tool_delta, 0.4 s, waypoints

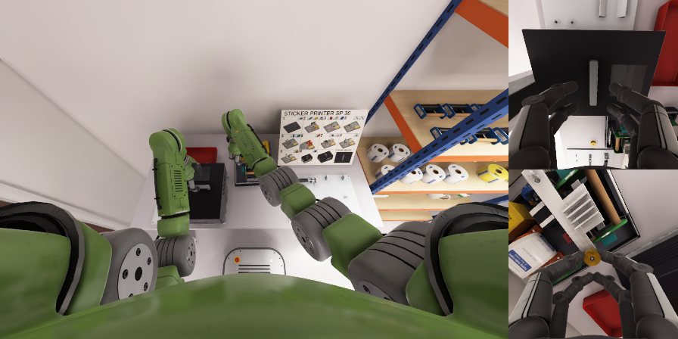R -74 715 476, 0 100 1, -48 1 -87, 21, tips 19 -19 147, 18 18 146, -18 6 146, -18 -6 146. L -253 645 313, 0 100 0, 0 0 100, 46, tips 18 31 147, 18 -31 146, -18 -31 147, -18 31 146. Base. Head 0 60. Camera 827, 0 87 50, 100 0 0

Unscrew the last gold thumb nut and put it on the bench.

R500506500500500465485t500506498i500493498m500493497r500507497 L500500500500500500501t500500500i500499500m500499500r500500500 B500500500
